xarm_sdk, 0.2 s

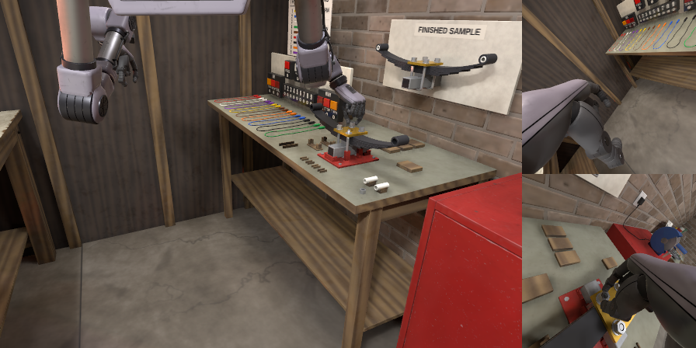R 486 -486 992, 1 0 -100, -58 -82 -1, 4, tips 13 33 124, 22 61 125, 5 44 63, -12 43 55, -28 40 51. L 441 299 1143, 0 0 -100, -100 1 0, 38, tips 15 -10 115, 24 -82 117, 5 -43 74, -11 -40 66, -27 -38 59. Base. Camera -770 -140 1353, 91 -1 -41, -1 -100 -1
right.set_servo_cartesian([486.3, -486.3, 991.7, -179.7, -0.7, -35.3])
right.set_gripper_position(40)
right.move_thumb(13.1, 33.2, 123.6)
right.move_index(21.7, 61.0, 125.4)
right.move_middle(5.0, 44.4, 63.0)
right.move_ring(-11.8, 42.9, 55.4)
right.move_little(-27.7, 40.0, 50.9)
left.set_servo_cartesian([441.3, 299.2, 1143.4, -179.9, 0.1, -90.4])
left.set_gripper_position(335)
left.move_thumb(15.5, -10.0, 114.9)
left.move_index(24.0, -82.4, 116.7)
left.move_middle(5.0, -43.3, 73.9)
left.move_ring(-11.3, -40.1, 65.9)
left.move_little(-27.1, -37.9, 59.0)
base.move(0.0, 0.0, 0.0)

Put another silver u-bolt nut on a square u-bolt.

right.set_servo_cartesian([486.0, -487.6, 990.7, -179.7, -0.7, -10.3])
right.set_gripper_position(46)
right.move_thumb(13.3, 32.1, 123.6)
right.move_index(21.7, 61.0, 124.4)
right.move_middle(5.0, 43.9, 63.7)
right.move_ring(-11.6, 42.5, 55.8)
right.move_little(-27.5, 40.1, 50.9)
left.set_servo_cartesian([441.0, 299.5, 1143.4, -179.9, 0.0, -90.4])
left.set_gripper_position(333)
left.move_thumb(15.5, -9.9, 114.9)
left.move_index(23.7, -82.4, 116.7)
left.move_middle(5.0, -43.1, 74.0)
left.move_ring(-11.4, -40.0, 65.9)
left.move_little(-27.4, -37.8, 58.8)
base.move(-0.1, -0.2, 0.0)
